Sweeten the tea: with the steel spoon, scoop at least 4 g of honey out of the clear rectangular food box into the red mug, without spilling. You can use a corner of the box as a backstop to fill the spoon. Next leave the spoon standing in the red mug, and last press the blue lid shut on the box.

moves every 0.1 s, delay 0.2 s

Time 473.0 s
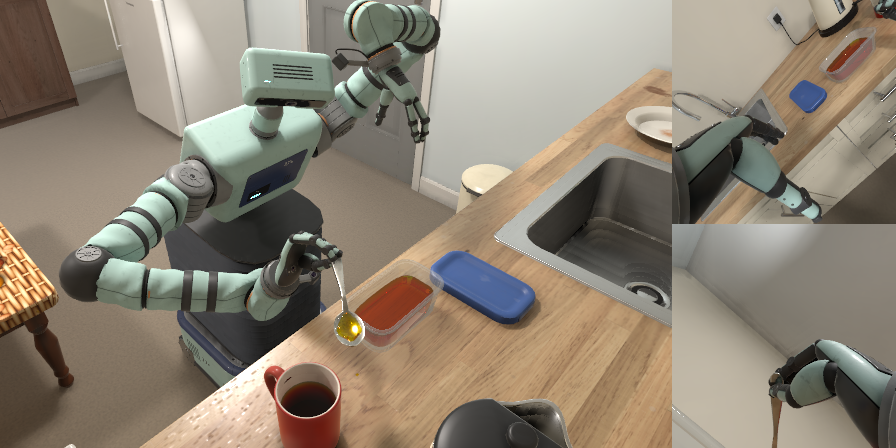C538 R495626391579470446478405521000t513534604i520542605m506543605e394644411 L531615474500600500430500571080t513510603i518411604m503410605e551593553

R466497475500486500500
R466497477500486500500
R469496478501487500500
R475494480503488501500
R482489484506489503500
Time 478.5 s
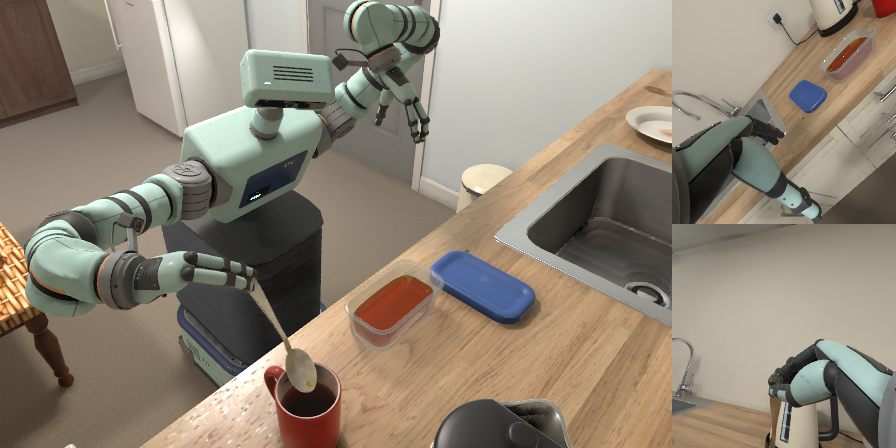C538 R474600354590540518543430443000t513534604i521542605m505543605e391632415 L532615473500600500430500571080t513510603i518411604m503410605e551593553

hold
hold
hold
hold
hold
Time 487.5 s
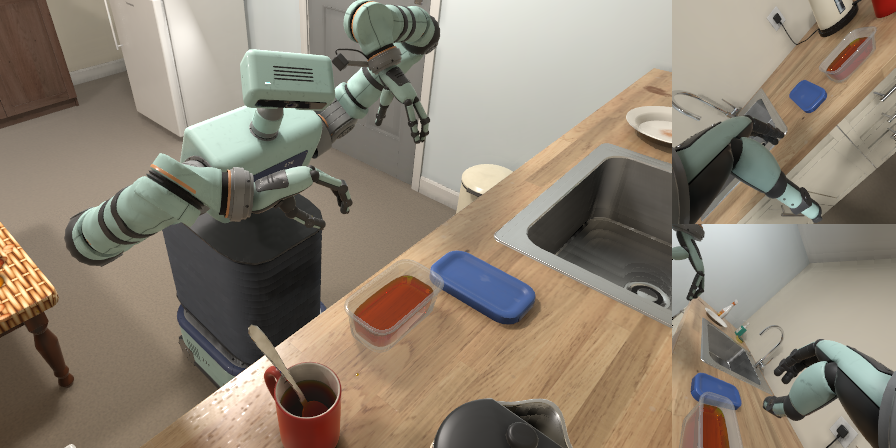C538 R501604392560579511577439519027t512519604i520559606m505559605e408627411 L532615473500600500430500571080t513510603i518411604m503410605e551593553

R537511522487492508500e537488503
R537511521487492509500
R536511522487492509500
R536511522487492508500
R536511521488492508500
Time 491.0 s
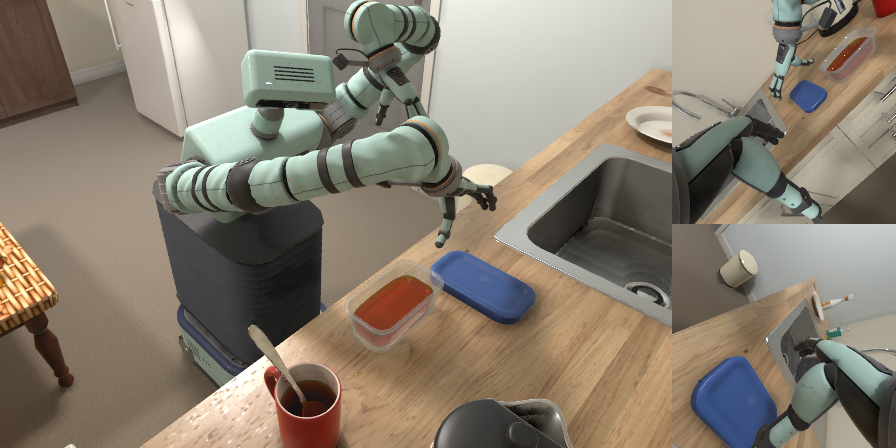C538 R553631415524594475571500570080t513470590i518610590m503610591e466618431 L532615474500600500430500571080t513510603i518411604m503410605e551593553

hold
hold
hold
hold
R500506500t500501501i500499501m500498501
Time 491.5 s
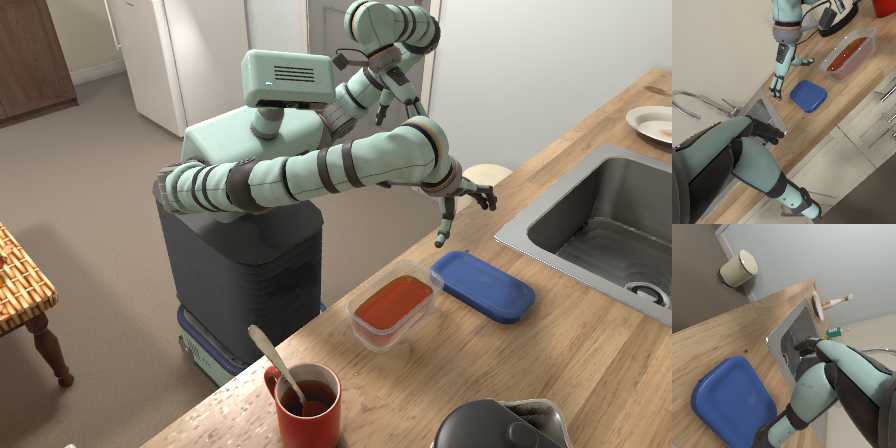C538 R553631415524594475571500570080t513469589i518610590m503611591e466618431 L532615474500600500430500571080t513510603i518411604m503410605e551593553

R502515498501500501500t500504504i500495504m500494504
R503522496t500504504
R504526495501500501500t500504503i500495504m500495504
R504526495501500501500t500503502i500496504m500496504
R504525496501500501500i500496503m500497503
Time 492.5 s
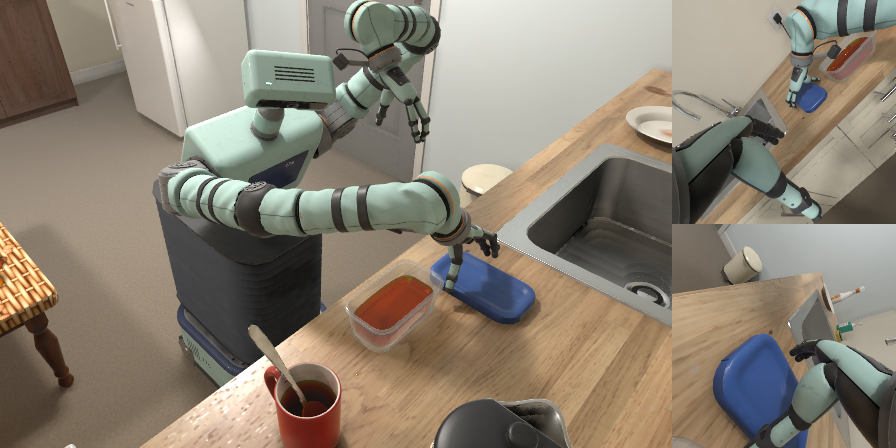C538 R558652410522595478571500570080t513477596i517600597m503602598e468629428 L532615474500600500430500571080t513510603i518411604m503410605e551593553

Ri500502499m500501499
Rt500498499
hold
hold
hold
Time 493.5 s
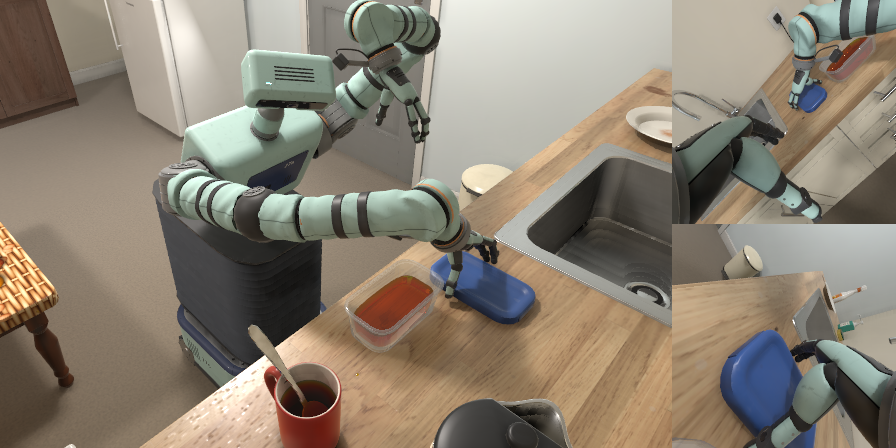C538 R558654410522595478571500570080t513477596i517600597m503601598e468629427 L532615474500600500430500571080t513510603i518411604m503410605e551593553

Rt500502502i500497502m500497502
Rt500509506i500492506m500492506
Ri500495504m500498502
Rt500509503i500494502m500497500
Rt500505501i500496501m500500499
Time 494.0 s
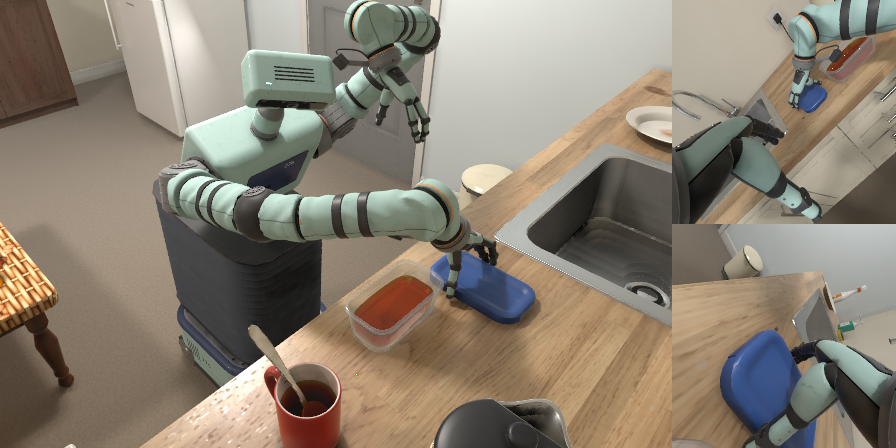C538 R558653410522595478571500570080t512482600i517597601m503597601e468629427 L532615474500600500430500571080t513510603i518411604m503410605e551593553

Ri500497500
Ri501497500
Ri501497500
Ri501498500
Ri501498500
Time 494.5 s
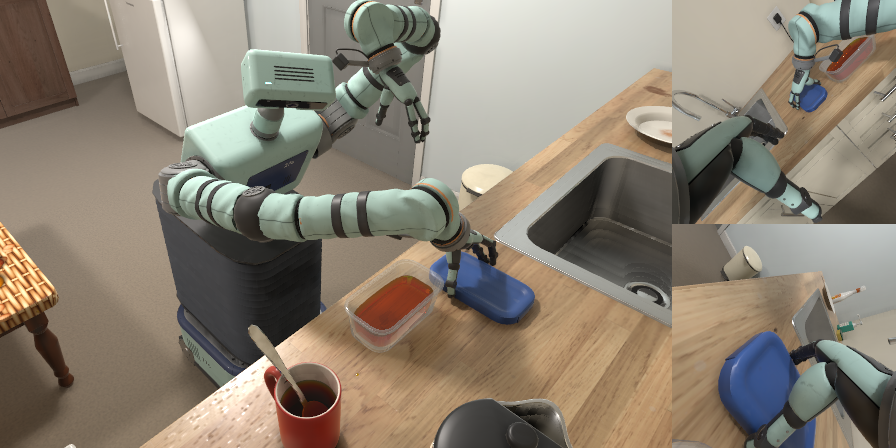C538 R558653410522595478571499570080t512483599i517596601m503597601e468629427 L532615474500600500430500571080t513510603i518411604m503410605e551593553

R498499501i500498500
R497492502
R495483503
R493473505t501509503i500496501m500496502
R492466507t500508503i500496501m500495502
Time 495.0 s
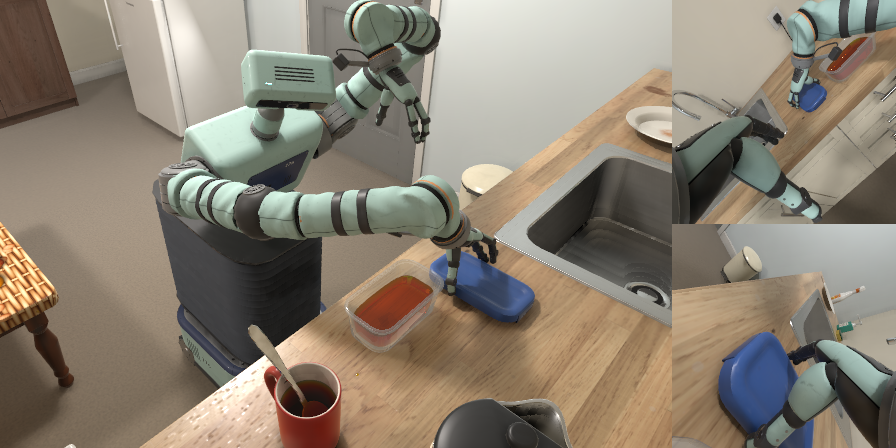C538 R557648411522595478571500570080t512486601i517592603m503596601e468627428 L532615474500600500430500571080t513510603i518411604m503410605e551593553

R491464507t500508502i501497500
R490466506500503500500t500495499i501502499m500500501
R489475502500509501500t500498500i501501500m500501500
R487485497500515501500t500508502i500494501m500497501
R486493494500517500500t500499500i500504498m500498501
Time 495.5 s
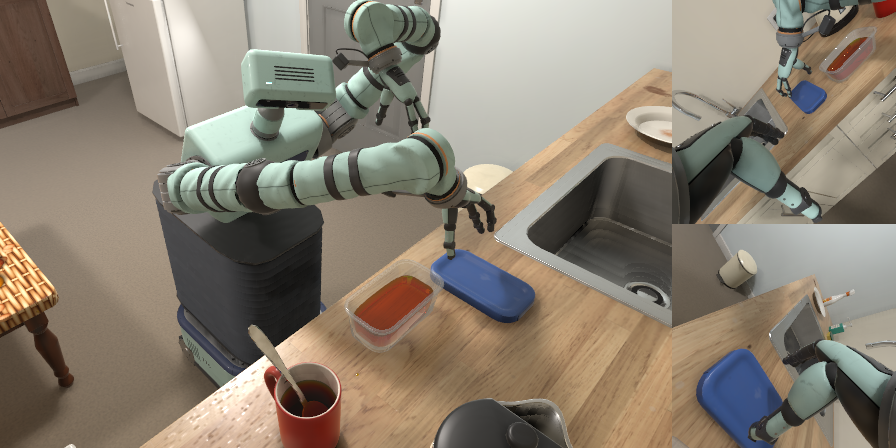C538 R553633413520595476576500565080t513489602i518586605m504593603e468618433 L532615474500600500430500571080t513510603i518411604m503410605e551593553

R487498493500517499500t500501500i500501499m500499500
R488499493500517499500t500494499i500507498m500500501
R488499493500517500500
R489499493500517500500m500499501
R489499493500517500500
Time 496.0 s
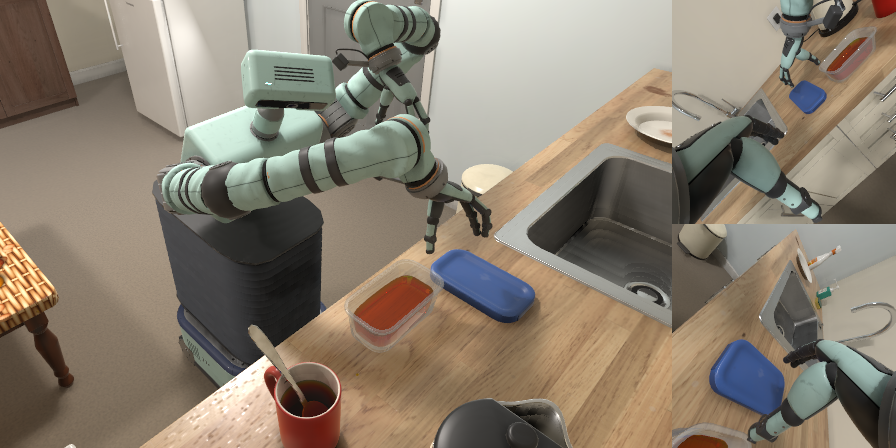C538 R546631408510595470594500533080t512489603i518590604m504591604e455615425 L532615474500600500430500571080t513510603i518411604m503410605e551593553

R488499493500518500500
R488499493500518500500
R489499493500517500500
R489499494500517500500
R489499493500517500500
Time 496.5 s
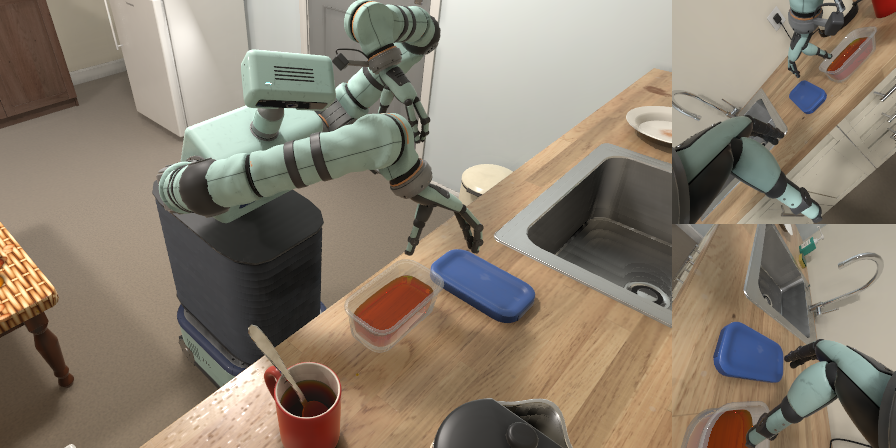C538 R540632403500595469600500500080t512489603i518590604m504590605e448612423 L532615474500600500430500571080t513510603i518411604m503410605e551593553

R489499493500517500500
R489500493500517501500
R489500493500517501500
R489500493500517500500
R490499493499517500500e506510496
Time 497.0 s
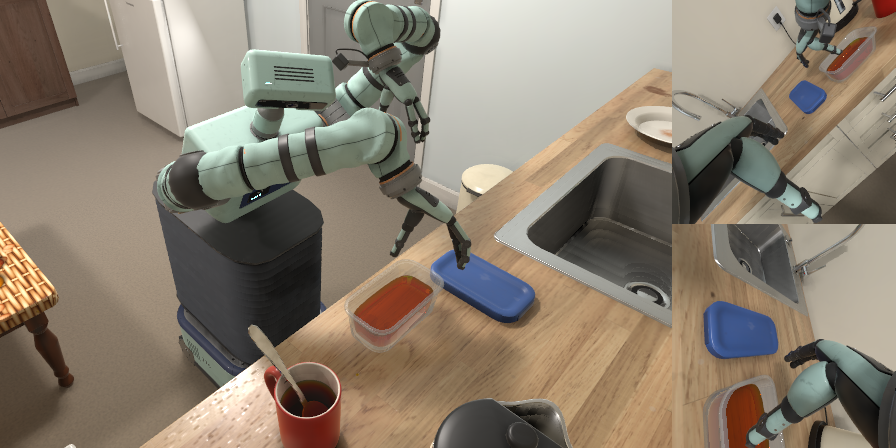C538 R535632399490595471595500470080t512489603i518590604m504590605e445609424 L532615474500600500430500571080t513510603i518411604m503410605e551593553

R489498492499517501500e512522491
R489500491500518500500e512524491
R489500492500518500500e512520494
R489499493500516500500e511514497
R490499495500513501500e510511499
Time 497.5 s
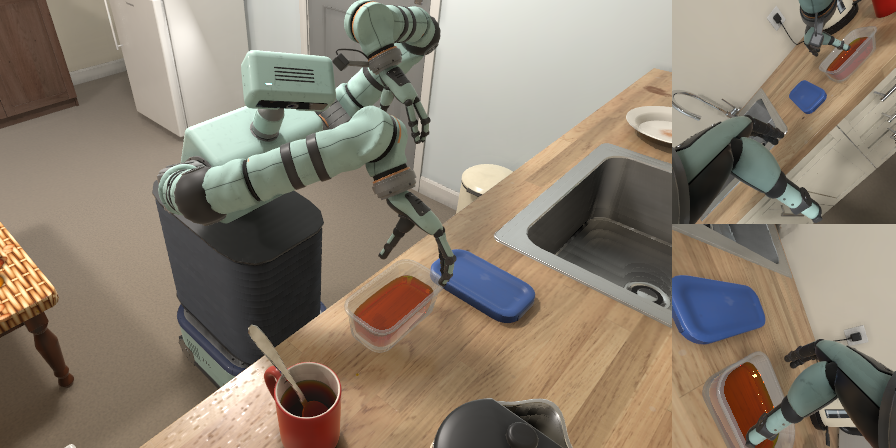C538 R529633394482595475580500440080t512489603i518590604m504590605e448617420 L532615473500600500430500571080t513510603i518411604m503410605e551593553

R493500497500510501500e509509500
R497499499e506504501
Re504502501
hold
hold
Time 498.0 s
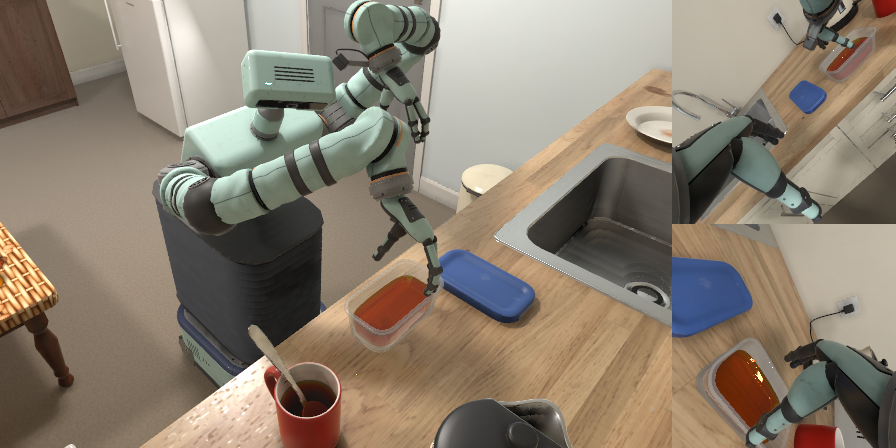C538 R526633392478595479570500429080t512489603i518590604m504590605e450619420 L532615474500600500430500571080t513510603i518411604m503410605e551593553

hold
hold
R500498500
hold
hold
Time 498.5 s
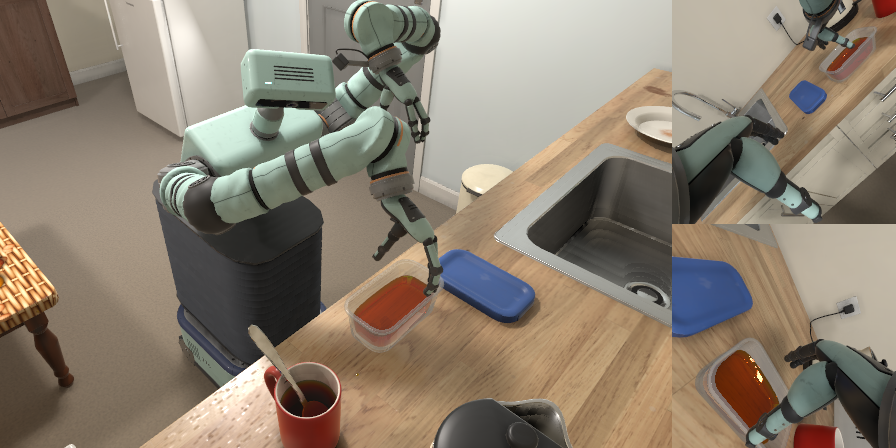C538 R526633392478595479570500429080t512489603i518590604m504590605e450619420 L532615474500600500430500571080t513510603i518411604m503410605e551593553

hold
hold
hold
hold
hold
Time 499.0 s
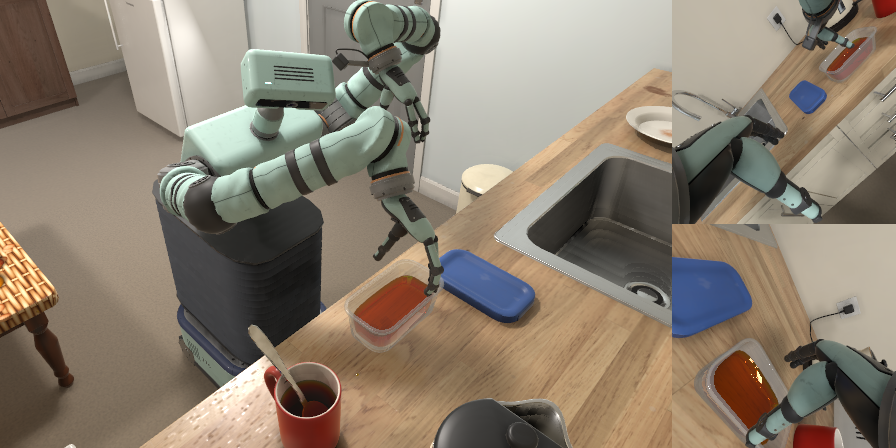C538 R526633392478595478570500429080t512489603i518590604m504590605e450619420 L532615474500600500430500571080t513510603i518411604m503410605e551593553

R502498504500495500500t500498499i500502499m500502499
R506497507500489500500t500492496i500507496m500507496
R508497509500486500500t501489494i500511494m500511494
R509498510500483500500t500491495
R509498510500482500500t498496497i500505497
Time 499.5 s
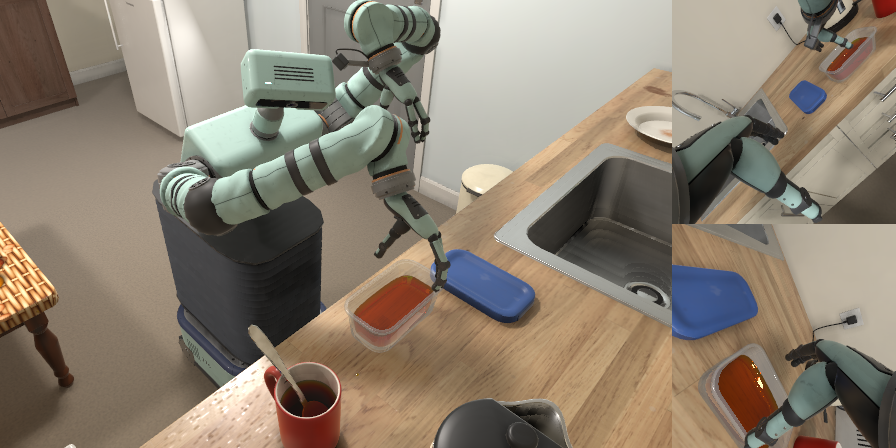C538 R529632394481595475579500439080t513482600i518596600m503597601e450620419 L532615474500600500430500571080t513510603i518411604m503410605e551593553

R509497510500482499500t500499498
R509497510500482499500i500500499
R509497510500482500500
R509497510501483500500
R510498510501483500500
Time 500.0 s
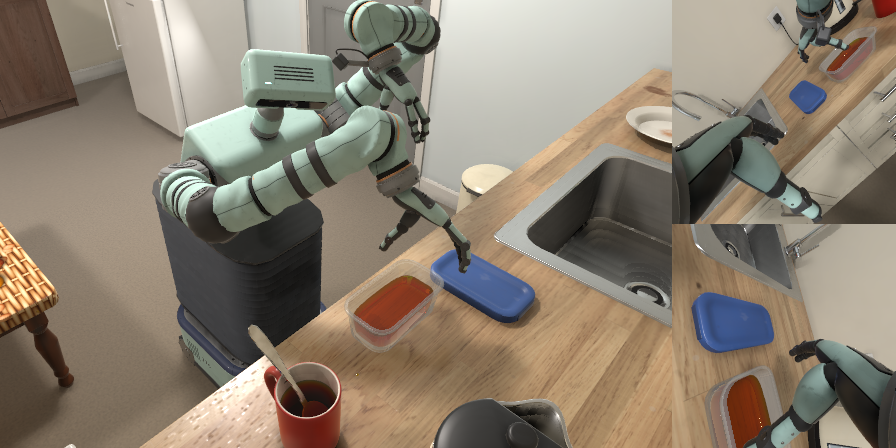C538 R535631400491595470597500474080t513478596i518600597m503602598e451623418 L532615474500600500430500571080t513510603i518411604m503410605e551593553

R509498510500482500500
R508497510500482499500
R509497510500482499500
R509497510501482500500
R509497511501483500500t500499500
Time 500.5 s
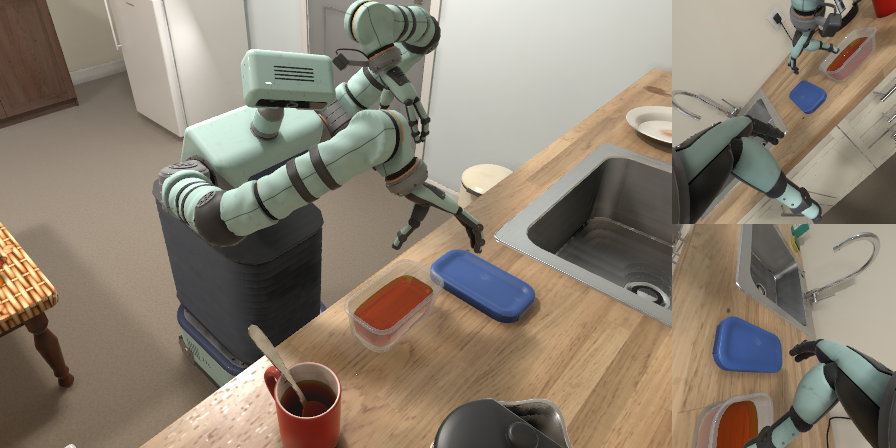C538 R541631405502595469600500508080t513478596i518601597m503602598e455625419 L532615474500600500430500571080t513510603i518411604m503410605e551593553

R509498511500483500500
R509498511500482500500
R509497510500482499500
R509497510500482499500
R508498510500483500500
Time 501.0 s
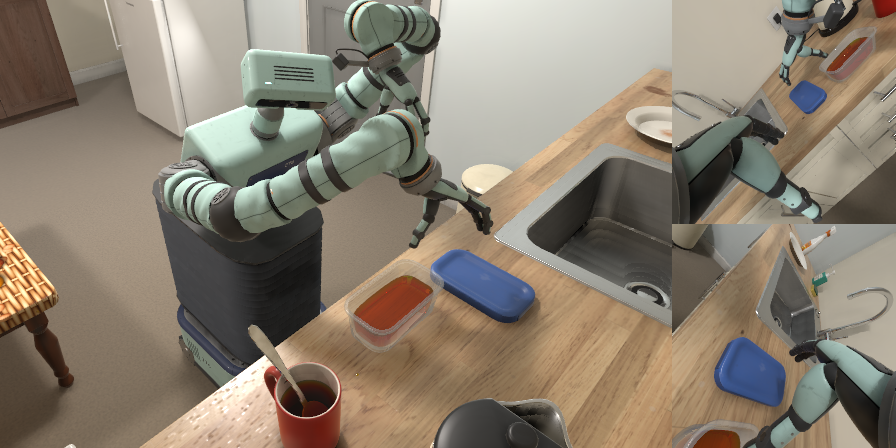C538 R547630410513595473591500542080t513477596i518601597m503602598e461625423 L532615474500600500430500571080t513510603i518411604m503410605e551593553

R509500510500483500500
R511504509500483500500
R511514506500487500500
R510524503500491500500
R508529500500495500500
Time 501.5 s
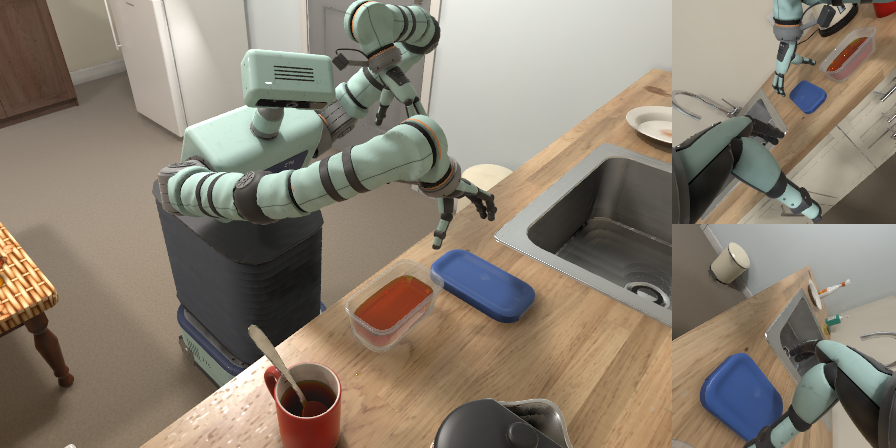C538 R554635414520596478575500567080t513477596i518601597m503602598e470624432 L532615474500600500430500571080t513510603i518411604m503410605e551593553

R506530497
R503526497
R501520498
R500516500
R499512501
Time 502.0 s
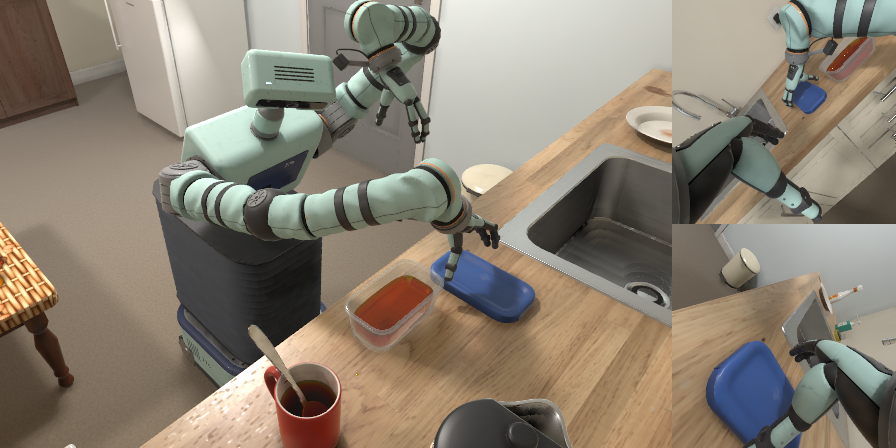C538 R558649412520596479573500569080t513477596i518601597m503602598e471633429 L532615474500600500430500571080t513510603i518411604m503410605e551593553

R498506500
R498501501
hold
hold
hold
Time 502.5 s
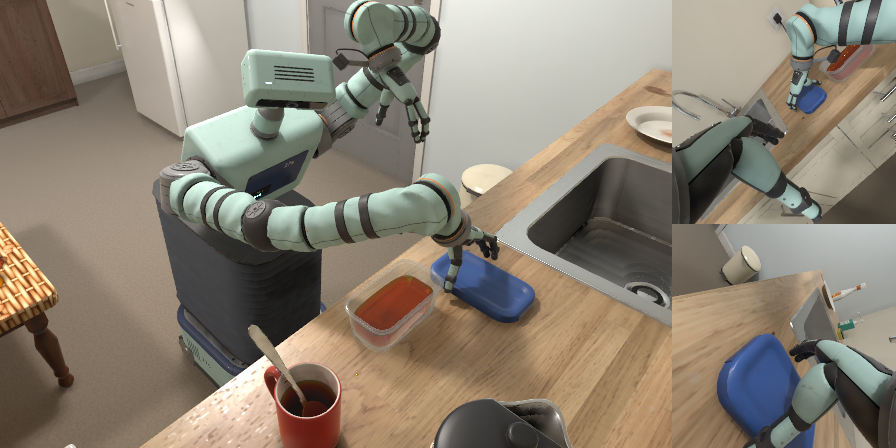C538 R558652412520596479573500569080t513477596i518601597m503602598e471635427 L532615474500600500430500571080t513510603i518411604m503410605e551593553

hold
R497499502
hold
hold
hold
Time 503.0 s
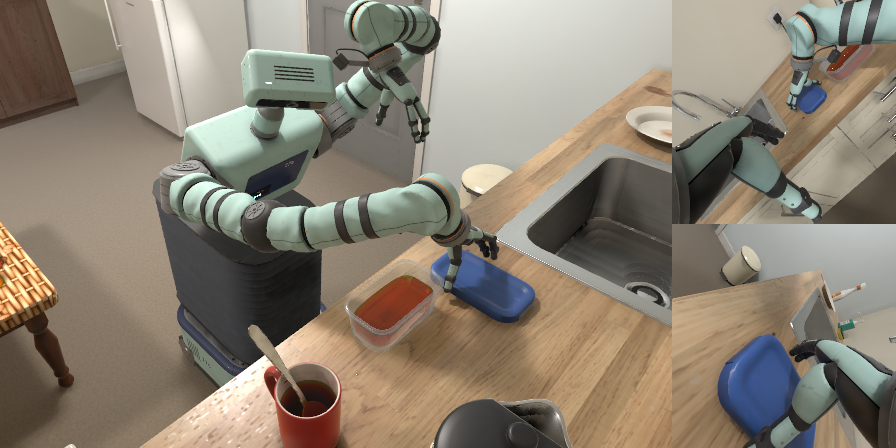C538 R558652412520596479573500569080t513477596i518601597m503602598e470636427 L532615474500600500430500571080t513510603i518411604m503410605e551593553

hold
R498499500t500504502i500496502m500495503
R497500499t500510506i500491506m500489506
Rt500508505i500497502m500499500
Rt500510504i500495502m500497500
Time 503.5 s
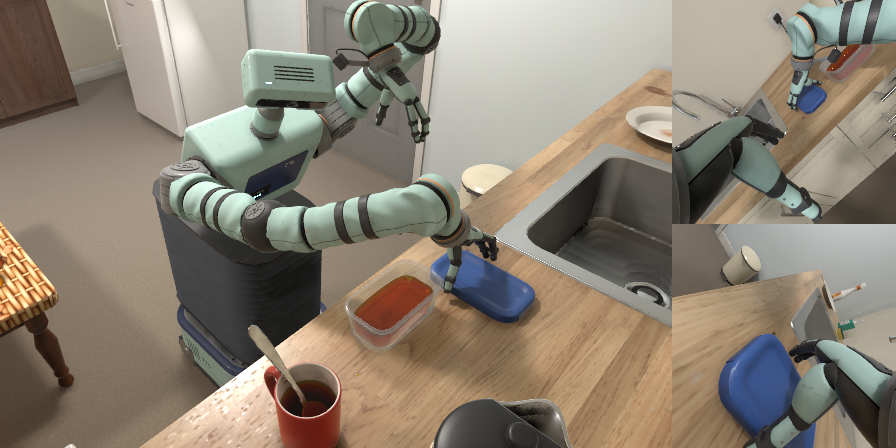C538 R558653412520596479573500569080t513481599i518597599m504597601e470636427 L532615474500600500430500571080t513510603i518411604m503410605e551593553

Rt500495496i500499500m500496502
Rt500502500i500493503m500496502
Rt500514504i500486505m500494502
Rt501526506i499481505m500491501
hold
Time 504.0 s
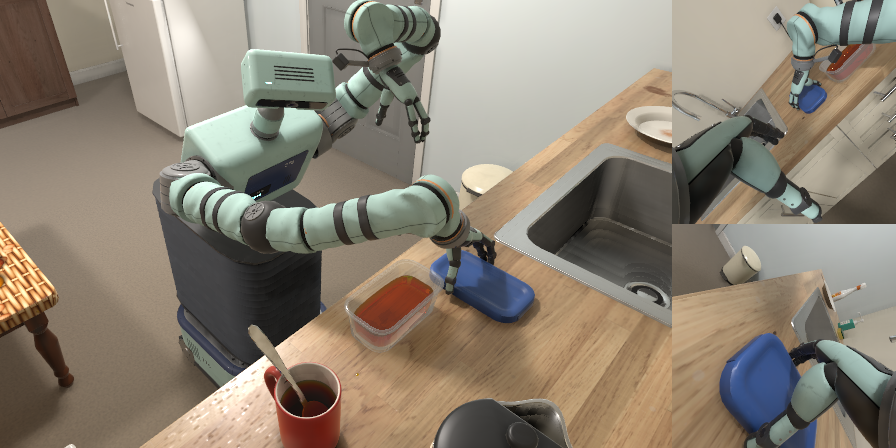C538 R558653412520596479573500569080t512485601i518592602m504592603e470636427 L532615474500600500430500571080t513510603i518411604m503410605e551593553

Rt501526504i499481504m500490502
Rt501526504
Rm500490502
hold
hold
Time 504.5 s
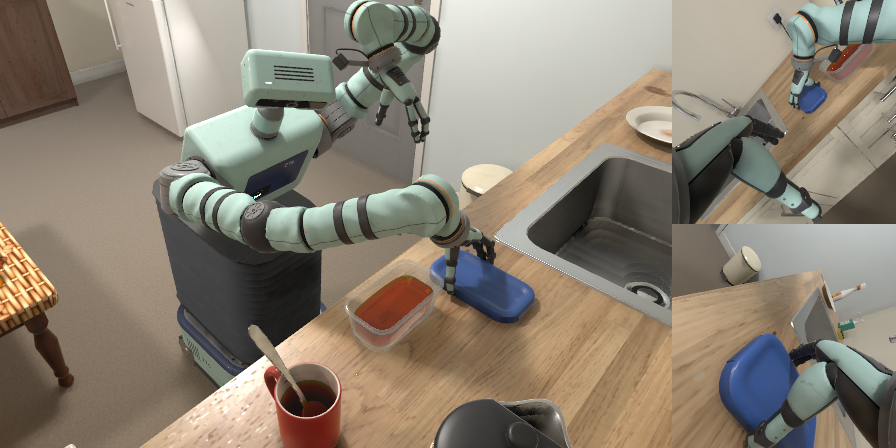C538 R557653412520596479573500569080t512486601i517592602m503592604e470636427 L532615474500600500430500571080t513510603i518411604m503410605e551593553

hold
hold
hold
hold
hold
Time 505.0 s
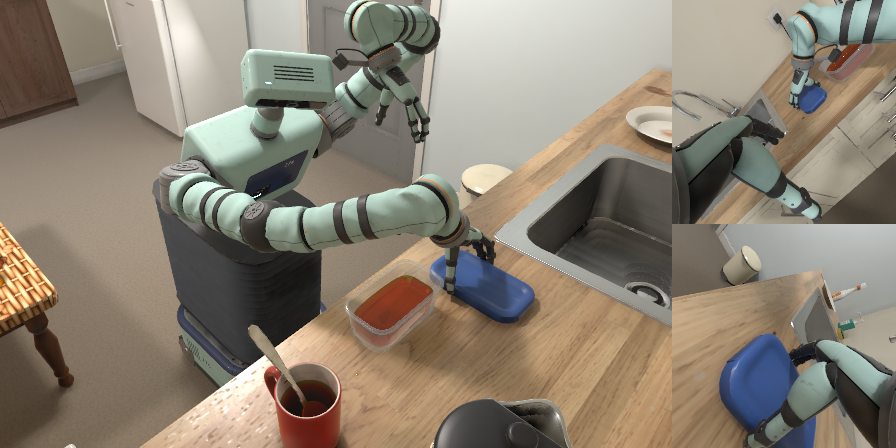C538 R557653412520596479573500569080t512487602i517592602m503592604e470636427 L532615474500600500430500571080t513510603i518411604m503410605e551593553

Rt501523503m500489501
R499500501500500499500
Rt501521503i500481505
Rt501519503i500482505
Rt500511501i500486504m500492501
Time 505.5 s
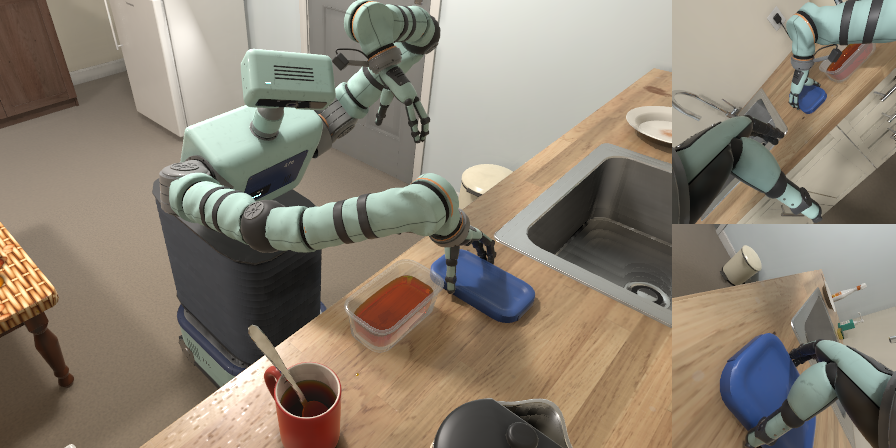C538 R557652412520595478573500569080t513488602i517593602m503593603e470636427 L532615474500600500430500571080t513510603i518411604m503410605e551593553

Rt500505500i500490503m500494501
Rt500501499i500492503m500495501
Rt500507501i500487504m500492501
Rt500518504i500481505m500489502
Rt500523504i500479505m500488502
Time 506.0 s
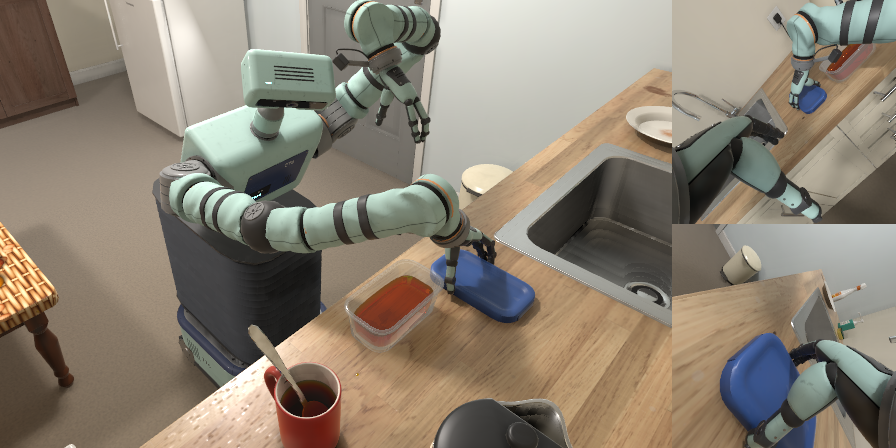C538 R558653412521595479573500569080t513486601i517593602m503592603e470636426 L532615474500600500430500571080t513510603i518411604m503410605e551593553

Rt500526504i500478505m500488502
Rt500527504
Rm500488502
Rt500525504i500479505
Rt500523504i500480505m500488502
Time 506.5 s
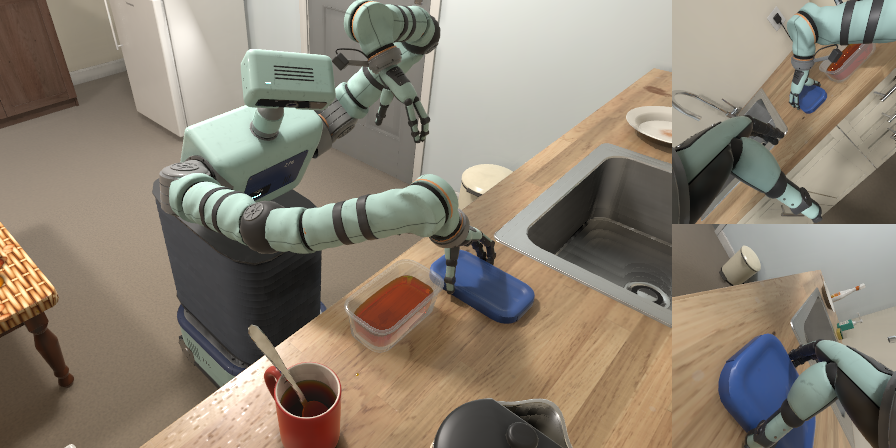C538 R557652412521595479573500569080t513486601i518592603m503591604e470636426 L532615474500600500430500571080t513510603i518411604m503410605e551593553

Rt500521504i500481505m500489502
Rt500519503i500483504m500490501
Rt499516503i500485504m500491501
Rt499513503i500487504m500492501
Rt499511502i500487504m500492501
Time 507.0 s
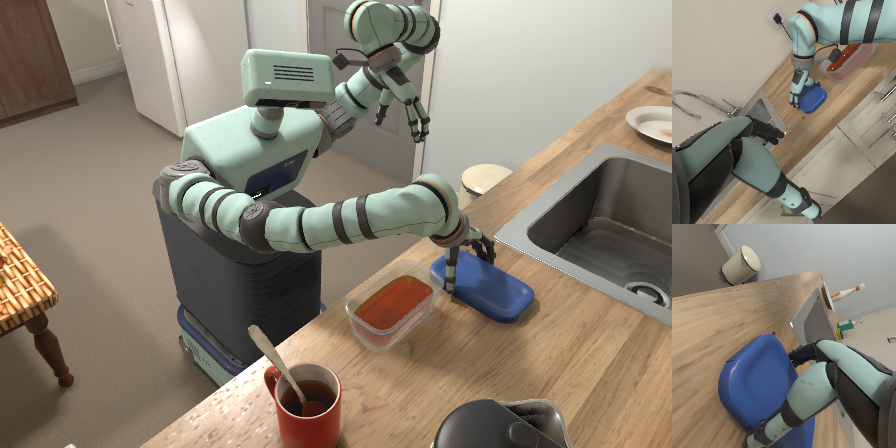C538 R557652412521595479573500569080t513486602i518593603m503592605e470636426 L532615474500600500430500571080t513510603i518411604m503410605e551593553

Rt499509502i500488504
Rt499508502i500489504m500493501
Rt500507501
Rt500506501i500489504m500494501
Rt500505501i501490504
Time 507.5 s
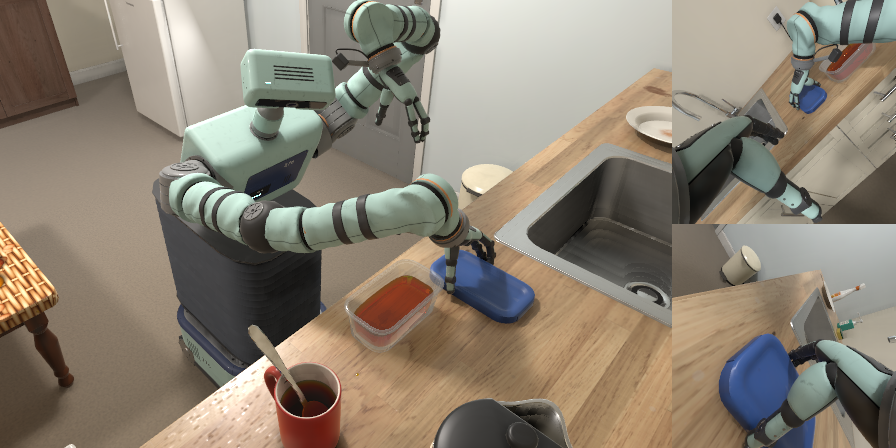C538 R557652412521595479573500569080t513486601i517594602m503592605e470636426 L532615474500600500430500571080t513510603i518411604m503410605e551593553

hold
Rt499508502i500488504
Rt499509502i500487504m500494501
Ri500488504
hold
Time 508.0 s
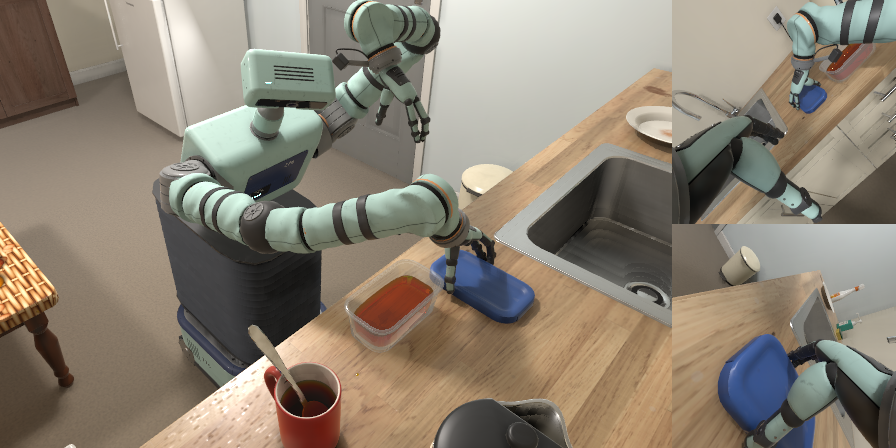C538 R558652412521595479573499569080t513485601i517593602m503591605e470636426 L532615474500600500430500571080t513510603i518411604m503410605e551593553

hold
hold
R498500501
R497493502
R496485503
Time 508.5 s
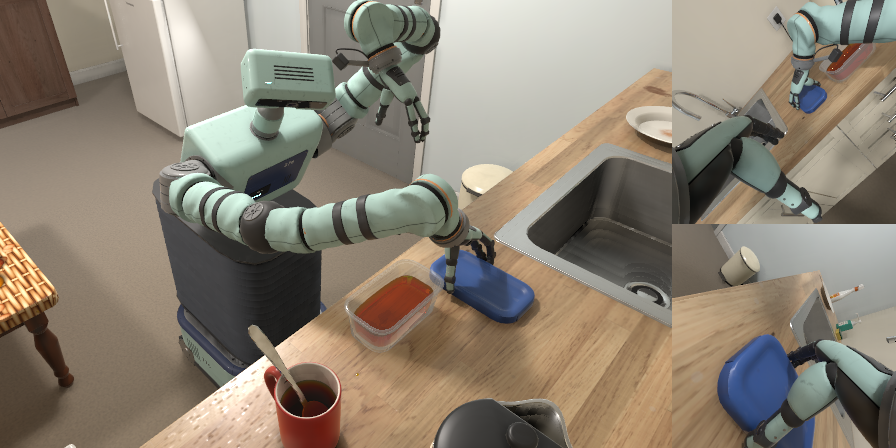C538 R558652412521595479573499569080t513485601i517593603m503591605e470636426 L532615474500600500430500571080t513510603i518411604m503410605e551593553

R495476504
R495469505
R494467507
R493469506499501500500t499508502i500491503
R491474502499507500500
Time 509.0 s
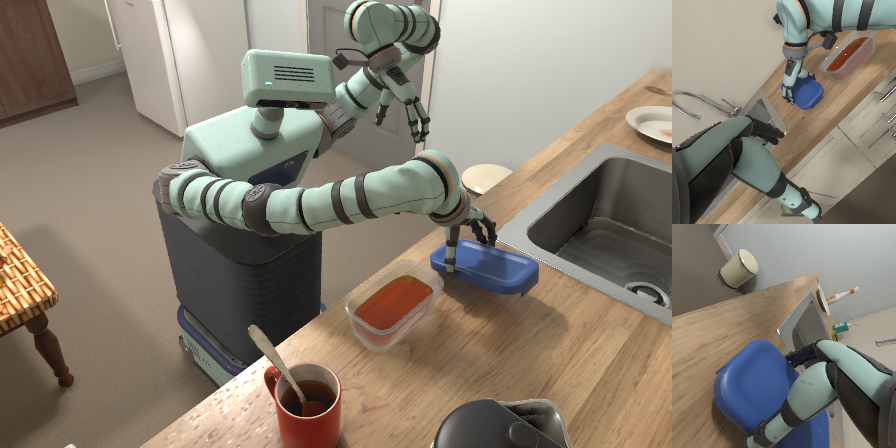C538 R556637414521595479573500569080t513485601i518591603m503591605e472626432 L532615474500600500430500571080t513510603i518411604m503410605e551593553

R488479498500513500500
R487488494500516500500
R487496493500517500500
R487499493500517500500
R487499493500517500500
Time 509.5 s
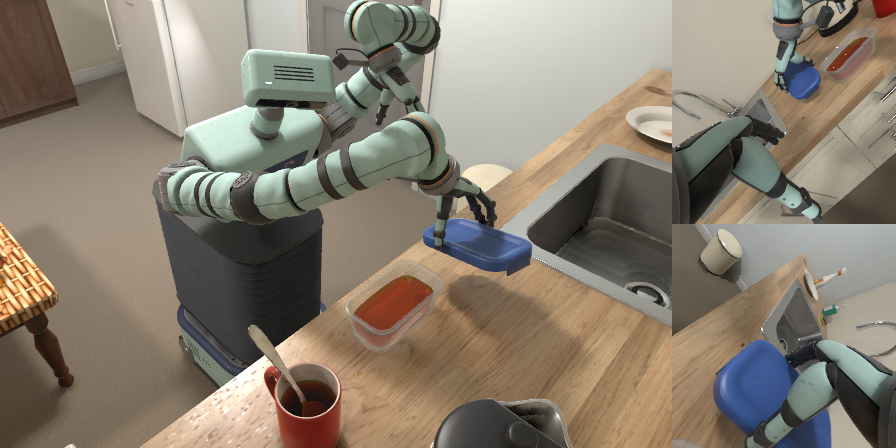C538 R550630411514595473588500547080t513485601i518591603m503591605e465623427 L532615474500600500430500571080t513510603i518411604m503410605e551593553

R488498493501517500500t500507502i499493503m500495501
R488498493501517500500
R488499493500518500500
R489500493500518500500
R490500493500517500500t499506501
